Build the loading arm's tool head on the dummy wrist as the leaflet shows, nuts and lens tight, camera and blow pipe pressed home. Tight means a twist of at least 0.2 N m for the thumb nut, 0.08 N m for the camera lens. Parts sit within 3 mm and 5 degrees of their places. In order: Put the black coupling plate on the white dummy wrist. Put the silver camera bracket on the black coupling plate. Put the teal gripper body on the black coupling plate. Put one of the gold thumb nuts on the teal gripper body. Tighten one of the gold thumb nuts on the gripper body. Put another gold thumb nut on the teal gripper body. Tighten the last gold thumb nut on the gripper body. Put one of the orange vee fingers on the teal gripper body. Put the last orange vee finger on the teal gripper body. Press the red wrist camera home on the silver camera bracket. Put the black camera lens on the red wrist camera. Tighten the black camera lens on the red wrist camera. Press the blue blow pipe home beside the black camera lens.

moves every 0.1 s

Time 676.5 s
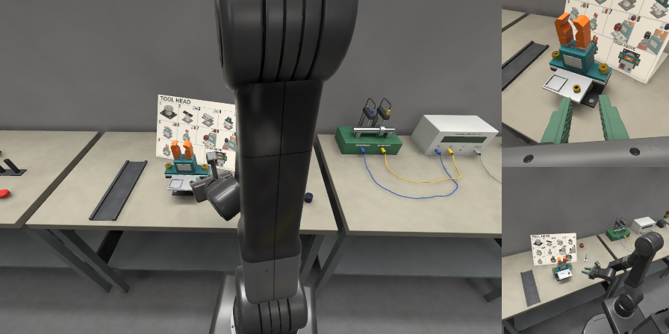C543 R462628374459550576588501547030e504510305

B516435560
B515439557
B514444553
B513449548
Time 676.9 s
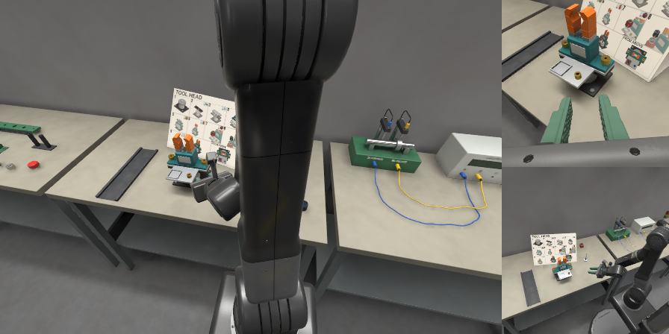C543 R461628374458550576588501547030e504510305

B511454542
B509461536
B507468530
B505475523
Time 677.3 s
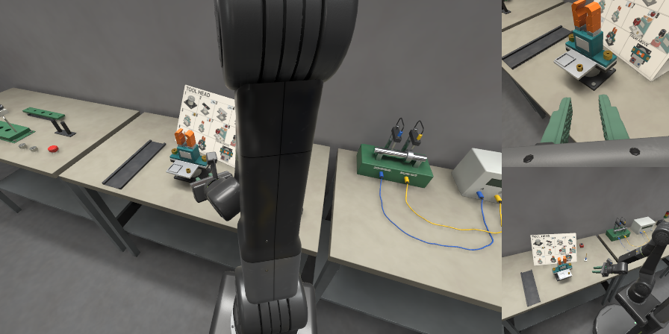C543 R461628374458550576588501547030e504510305

B503483516
B502491508
hold
hold
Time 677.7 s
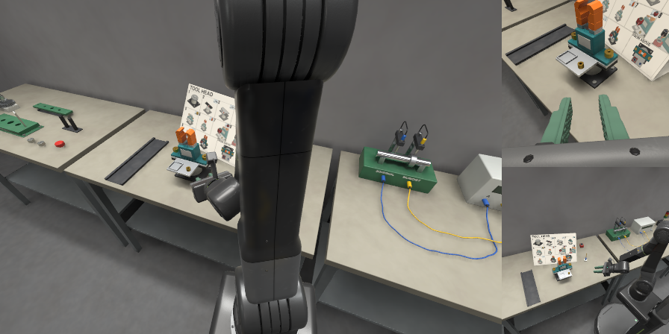C543 R461628374458550576588501547030e504510305

hold
hold
hold
R510500511500498500500
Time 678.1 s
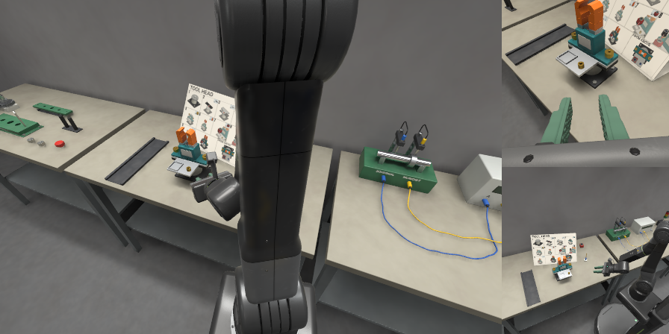C543 R462628374458550576588501548030e504510305

R521500523499496500500
R529500532498495499500
R532500534498495498532
R534500537499494498500
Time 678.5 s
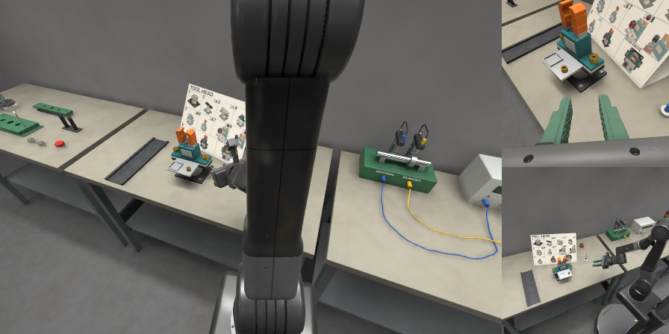C543 R474629387453552571584501555030e507511308

R536500539499494499500
R538500540498494499500
R538500540498494498500
R537500540498494498500
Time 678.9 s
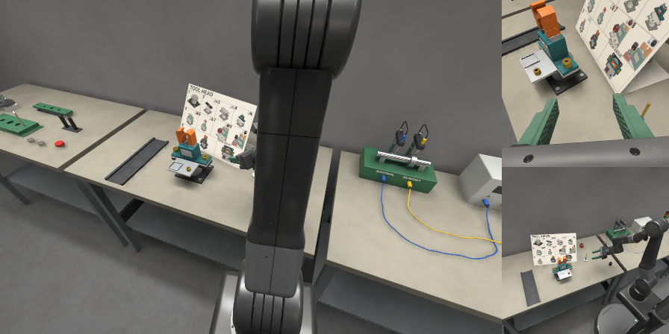C543 R490629404447554565578501563062e512514318

R536500540499494498500
R536500540499493498500
R537501540499493498500
R536505540499494498500
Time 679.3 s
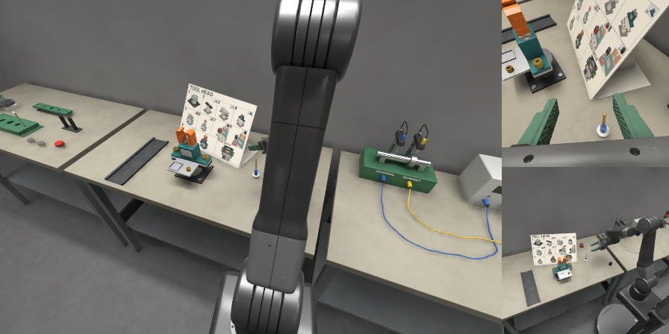C543 R505629422442557558571501571062e519520332

R534509540499494499500
R532515539499494499500
R530520539499494498500
R527526537499494498500
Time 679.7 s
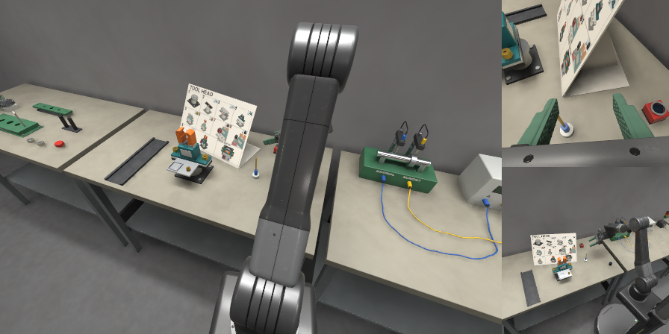C543 R519637439438560551564501577062e527531348

R525530536499494498500
R523532536500493498500
R522532536500493498500
R523533535499494498500
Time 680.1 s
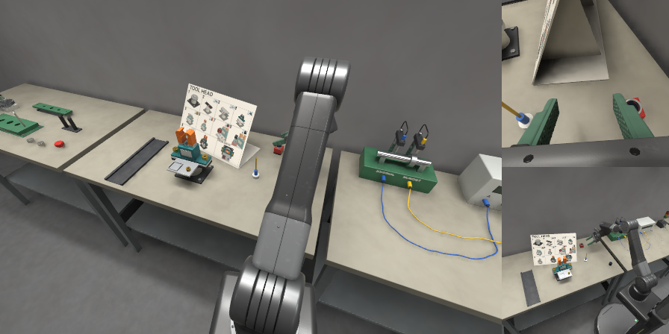C543 R529651455434562543555501583062e535549364

R523533535499494498500
R521531533500494498500
R518529530500495499500
R511524523500497499500
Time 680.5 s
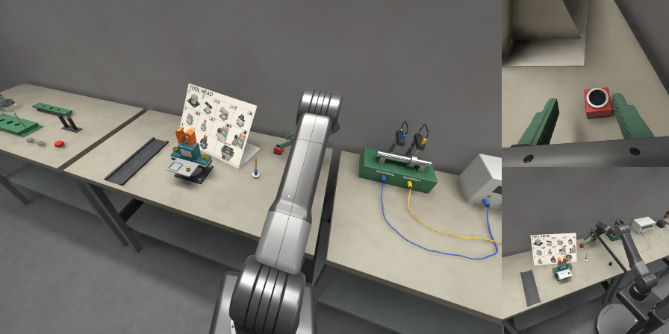C543 R537665469432564536548501588062e541571377

R504519516500498499500
R500510508501499499500
hold
hold
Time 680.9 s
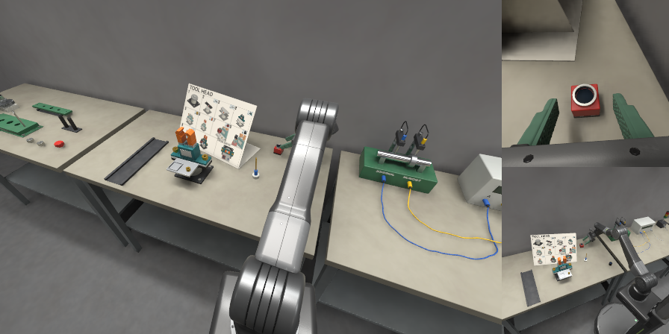C543 R538669472432564535546500589062e542579380

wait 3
R499499499
R498499499
hold
hold
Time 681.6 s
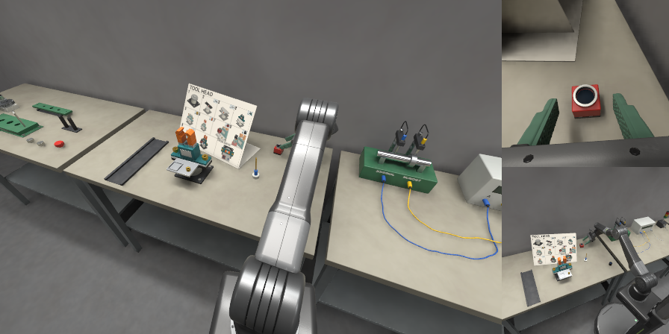C543 R538669472432564536546500589062e541579380

hold
R495507502
R490515504
R488519505
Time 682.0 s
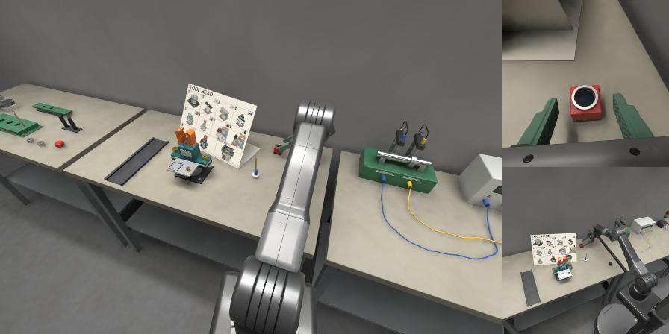C543 R535673473432564536546500589062e541581381

R489516505
R491513504
R492511503
R495507501
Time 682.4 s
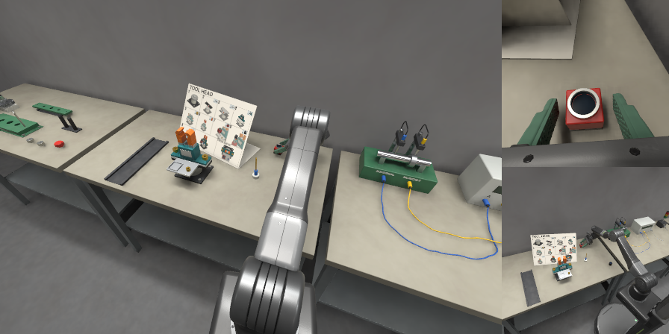C543 R532679475432564536546500589062e539586384

R496505500
R498502500
hold
hold
R499499499500500500460
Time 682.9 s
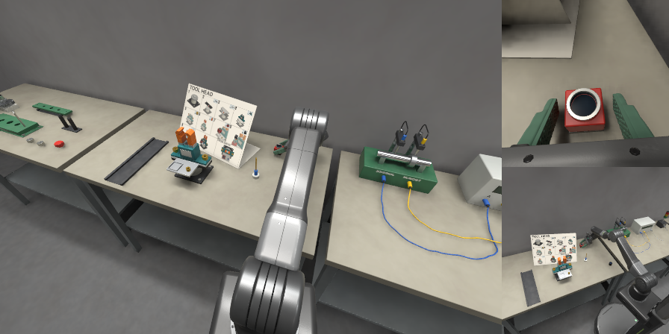C543 R531680475432564536546500589062e538587384

R499499499500500500460
R499499499500500500460
R500499499500500500460
R500499499500500500460
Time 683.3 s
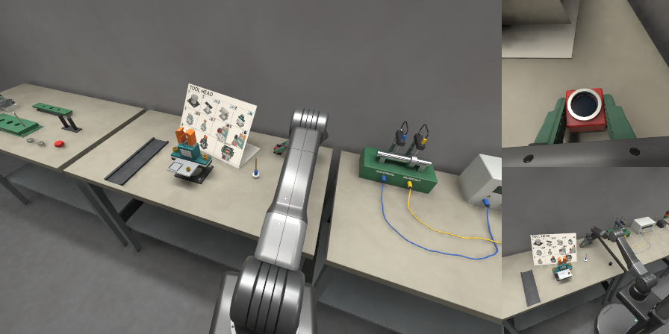C543 R531680475432564536546500589039e538587384

hold
R500498499
R500495499
R499490499
R499482499
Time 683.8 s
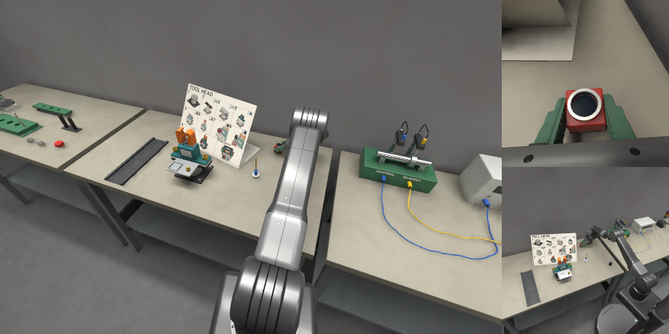C543 R531677475432564536547500589039e538586384

R499478499
R500484499
hold
hold
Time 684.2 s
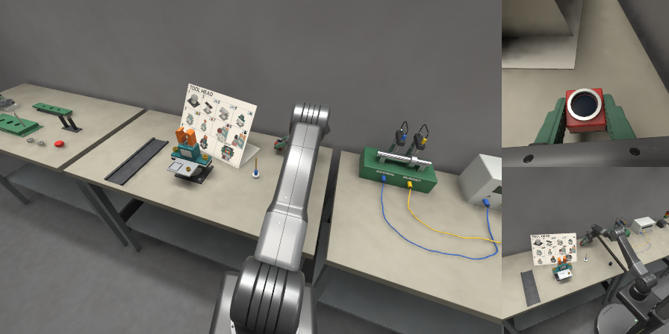C543 R531672475432564535546500589039e538582383

hold
R499498499 B499504497
B498510492
B497517486
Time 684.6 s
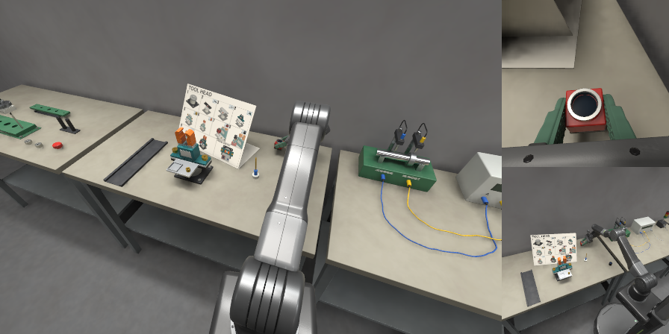C543 R531672475432564535546500589039e538582383

B495525481
B494532476
B493538470
B492544465
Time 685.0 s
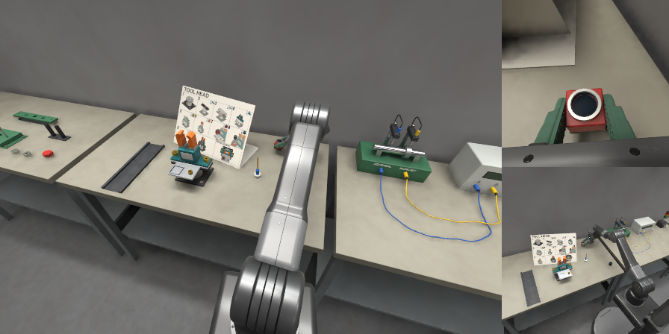C543 R531672475432564535546500589039e538582383

B491550461
B491555457
B490560453
B490564450
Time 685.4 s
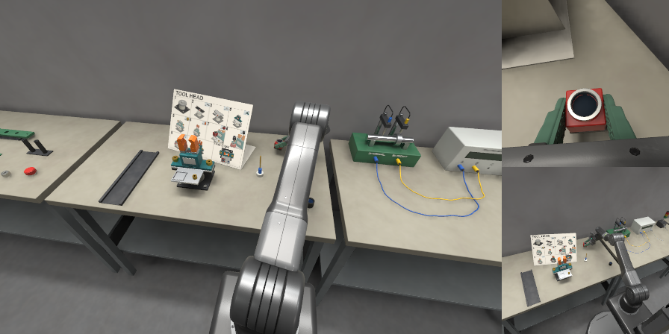C543 R531672475432564535546500589039e539582383

B489567448
B489569446
B489571444
B489572443
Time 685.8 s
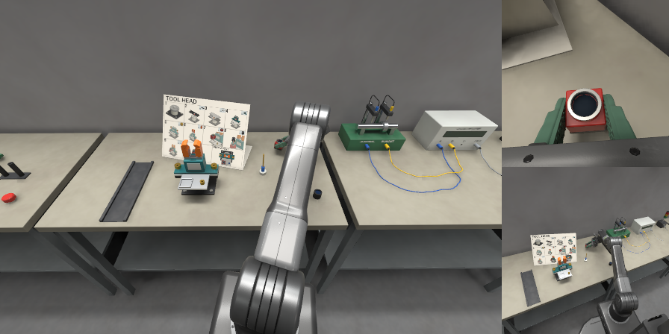C543 R531672476432564536546500589039e539582384

B488573443
B488572444
B489571445
B489568446
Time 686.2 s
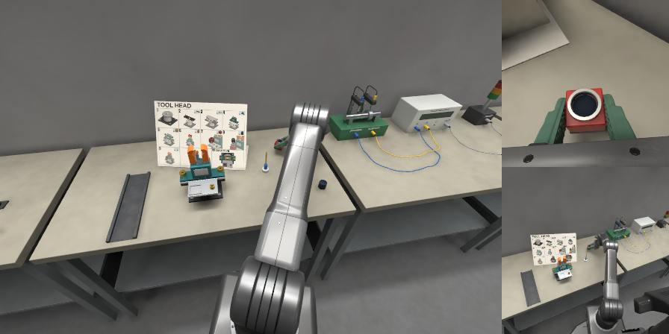C543 R531672476432564536546500589039e539582384

B490566448
B490562451
B490558454
B491553458
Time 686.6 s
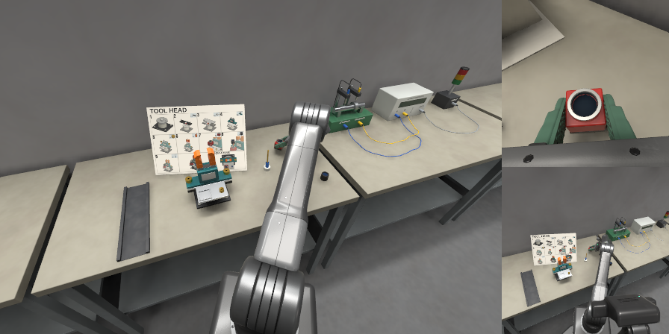C543 R531672475432564535546500589039e539582383

B492548462
B492542467
B493536472
B494529477
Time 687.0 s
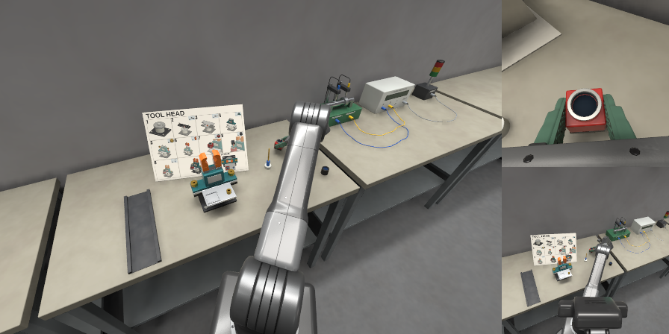C543 R531672475432564536546500589039e539582383

B496522483
B497515488
B499508494
hold
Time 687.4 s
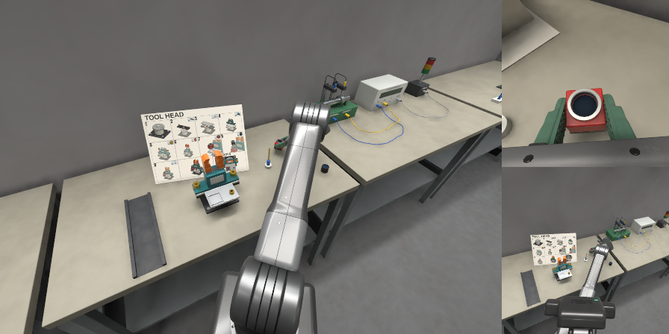C543 R531672475432564536546500589039e538582383

hold
hold
hold
R500496497
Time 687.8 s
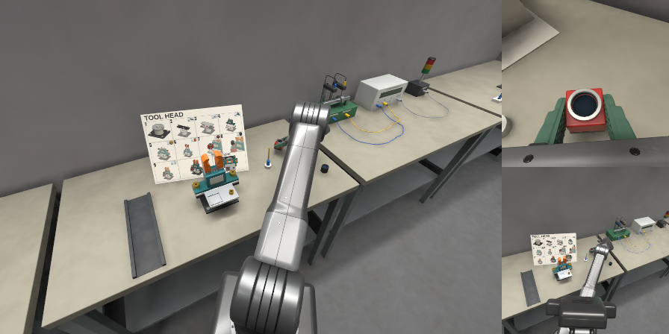C543 R531672475432564535546500589039e538582382

R505483489500502500500
R511468479500505500500
R514460470500506500500
R513462465500506500500
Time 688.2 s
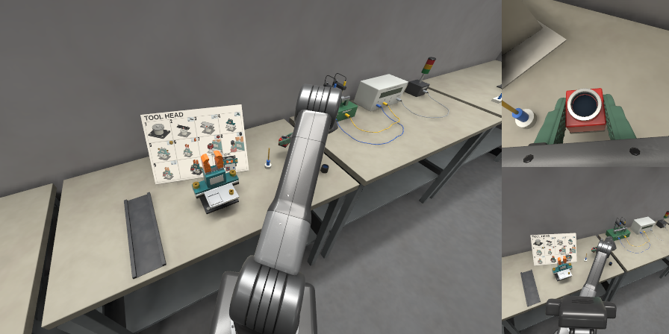C543 R536660466435564541553500585039e539568376

R508466461500506500500
R500471457500506500500
R487479455500506500500
R478487455499506500500
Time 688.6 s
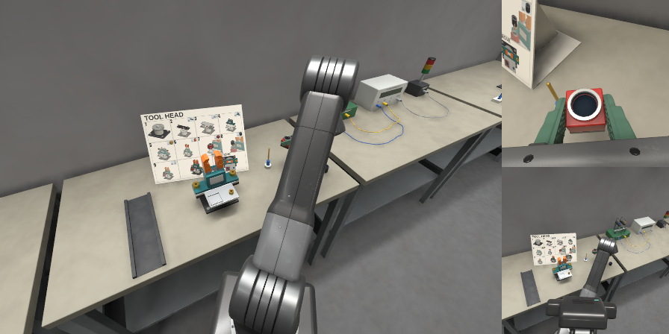C543 R534649448439564547561500579039e538548362

R471494456499506500500
R468497457500506500500
R466499458500506500500
R467499458499506500500
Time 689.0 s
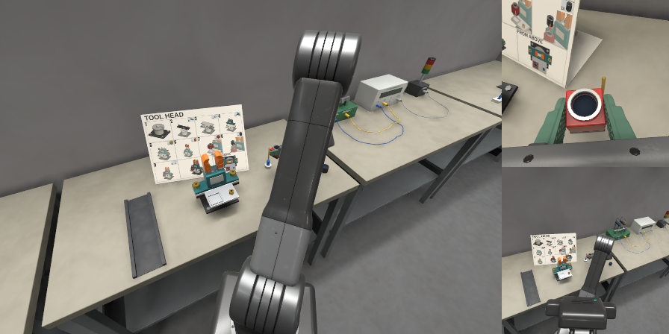C543 R521648430444564553568500573039e531534351

R467499458499507500500
R467499458500507500500
R467500458500506500500
R467500458500506500500
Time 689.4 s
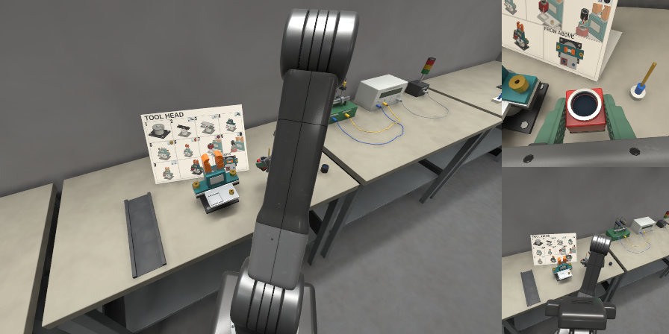C543 R507648413450564558576500566039e523526341

R467499459500506500500
R466499459500506500500
R465499460500506501500
R462499463500506501500
